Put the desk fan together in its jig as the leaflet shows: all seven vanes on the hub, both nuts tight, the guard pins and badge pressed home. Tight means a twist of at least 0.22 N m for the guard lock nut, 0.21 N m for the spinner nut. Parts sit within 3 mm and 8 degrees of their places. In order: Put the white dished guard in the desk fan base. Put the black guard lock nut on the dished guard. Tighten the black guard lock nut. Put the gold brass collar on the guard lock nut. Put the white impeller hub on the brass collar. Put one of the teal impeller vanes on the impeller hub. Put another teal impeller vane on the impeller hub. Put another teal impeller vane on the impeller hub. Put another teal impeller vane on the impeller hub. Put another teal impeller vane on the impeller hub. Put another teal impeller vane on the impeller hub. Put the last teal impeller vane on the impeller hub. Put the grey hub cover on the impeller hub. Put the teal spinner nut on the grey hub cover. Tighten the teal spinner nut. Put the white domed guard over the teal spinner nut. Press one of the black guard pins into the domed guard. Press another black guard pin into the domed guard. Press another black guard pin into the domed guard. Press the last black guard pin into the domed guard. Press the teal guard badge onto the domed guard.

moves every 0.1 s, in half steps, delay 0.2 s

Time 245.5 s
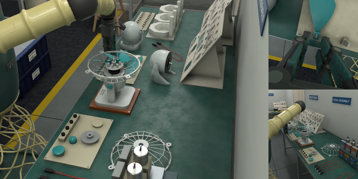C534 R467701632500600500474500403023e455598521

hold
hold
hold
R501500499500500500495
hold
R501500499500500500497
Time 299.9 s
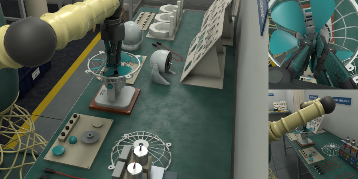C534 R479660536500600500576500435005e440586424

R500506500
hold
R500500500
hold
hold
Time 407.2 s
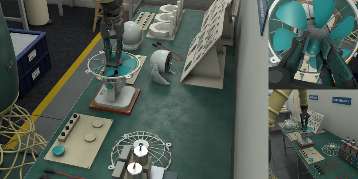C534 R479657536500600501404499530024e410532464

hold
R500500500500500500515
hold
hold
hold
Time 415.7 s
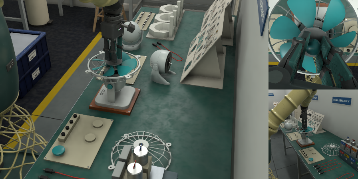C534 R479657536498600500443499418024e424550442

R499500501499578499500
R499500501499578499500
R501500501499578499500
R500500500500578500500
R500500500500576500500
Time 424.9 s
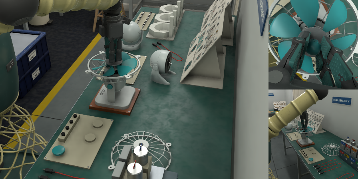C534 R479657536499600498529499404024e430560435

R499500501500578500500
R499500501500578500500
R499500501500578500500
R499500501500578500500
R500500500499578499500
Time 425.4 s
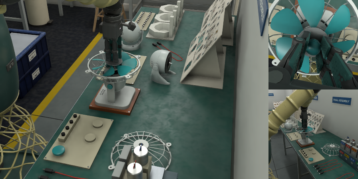C534 R479657536498600500463499407024e425552440

R499500501499580499500
R499500501500470500500
hold
hold
hold
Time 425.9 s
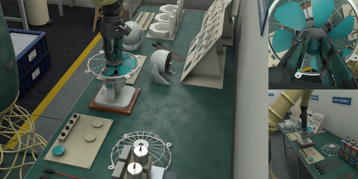C534 R479657536499600500432499427024e422548444

hold
R499498501500500500515
hold
hold
hold
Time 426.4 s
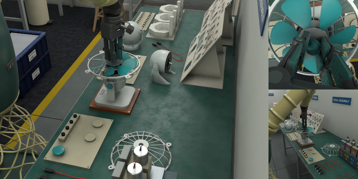C534 R479657536499600500436500423032e423548444

hold
hold
hold
hold
hold
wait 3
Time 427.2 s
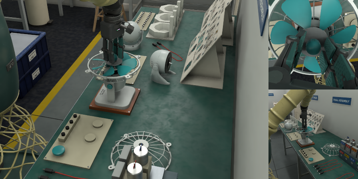C534 R479657537499600500436499423039e423548444

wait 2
R500500500500486500500
R500500500500462500500
R500500500500446500500
R500500500500440500500
R500502500500440500500
R501500501500440500500
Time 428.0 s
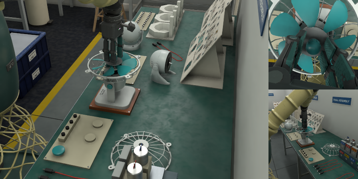C534 R479657536499600500468499405039e426553439

R501500499500440500500
R500500500500440500500
R499500501499440501500
R500502500499454501500
R500500500500478500500
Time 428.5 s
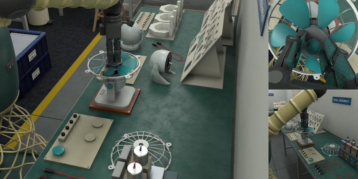C534 R479657536499600499525499403039e430562434

hold
hold
hold
hold
hold
hold
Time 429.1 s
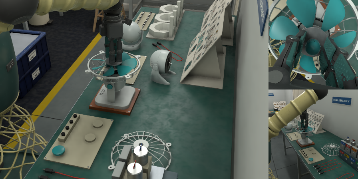C534 R479657536499600499535499406039e431563433

R500500500500500500461
hold
hold
R500500500
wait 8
R499500501
hold
hold
hold
hold
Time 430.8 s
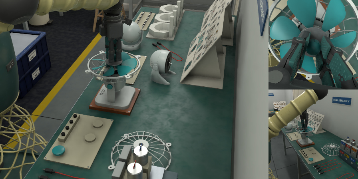C534 R479657536499600499535499406024e431563433

R500500500
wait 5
R500500500500506500500
R500500500500514500500
R500500500500520500500
R500500500500520500500
R500500500500494500500
hold
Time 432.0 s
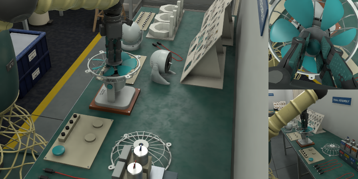C534 R479657536498600499524500403024e430562434

hold
hold
hold
R500500500500498500515
hold
hold
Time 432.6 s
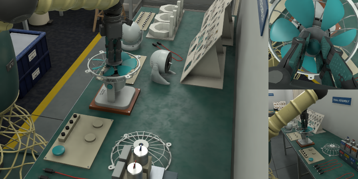C534 R479657536499600499529500404026e431562433

hold
hold
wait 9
R501486501500500500504
R500474500500500500503
R499460499500500497500
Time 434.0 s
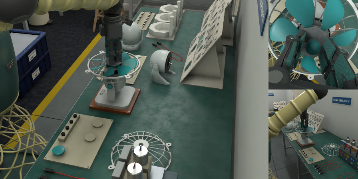C534 R479657536498600499530500405039e430562433

R498454491500500497503
R503460470
R514476447500498500507
R525492426
R529502416500496500504
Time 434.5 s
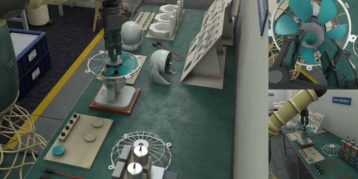C534 R479647533500600499530499405045e426559430

R531510415
R531514415500498500504
R530514414500496500500
R528514412499496499504
R527514413
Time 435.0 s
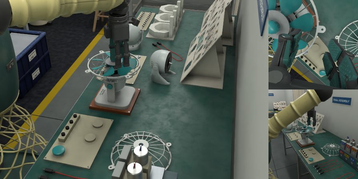C534 R488648509500600500533500406056e419566411

R528512415500498500504
R527510413499496501500
R525510412
R524522419499498499500e481532458
R522536426e486538461
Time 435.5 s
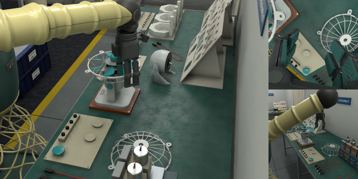C534 R495652487500600500536501407064e413572401

R519550432
R520556436500500500504
R518556437
R517558438
R517564447499500499497
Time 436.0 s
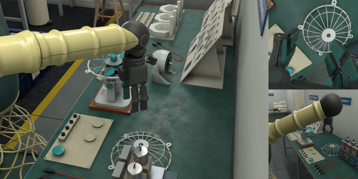C534 R500662466500600501537501407067e409582391

R516568461
R509564481
R504558496
R499546501
R499532501
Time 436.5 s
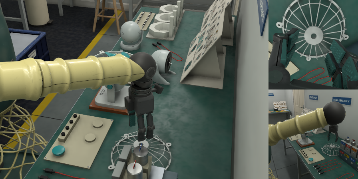C534 R505682453500600500537500407065e411592386

R500514500
R500504503
R500500503
hold
hold
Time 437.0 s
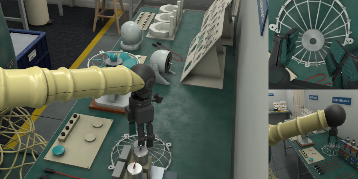C534 R505688453500600500537500407065e412593386

R500504500500500500503
R501508501
R501514501500500500497
R500520500500500500494
R500522500
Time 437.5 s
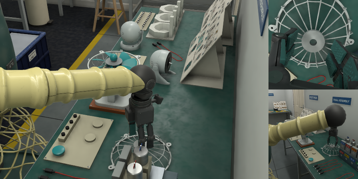C534 R505689454500600500537500407068e412594386

R501520501
R501514501
R499510501
R499506501
hold
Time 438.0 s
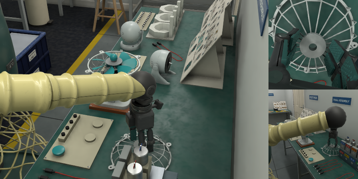C534 R505695453500600500537500407062e413596387

hold
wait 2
R500500500500500500493
hold
R499500501
hold
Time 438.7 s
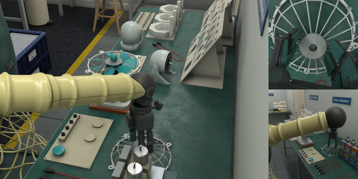C534 R505695453500600500537500407056e413596387

R499500501499500501490
R499500501499500501490
R501502501500500500484
hold
R500502500500500500490
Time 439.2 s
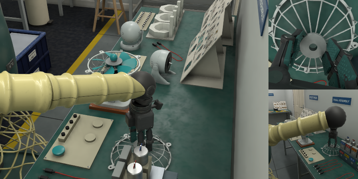C534 R505695453500600500537500407050e414596387

R500502500500502500490
R500502500500502500490
hold
R501502501500500500500
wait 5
R500500503
R499496501
R499492501
R500488500
R501486501
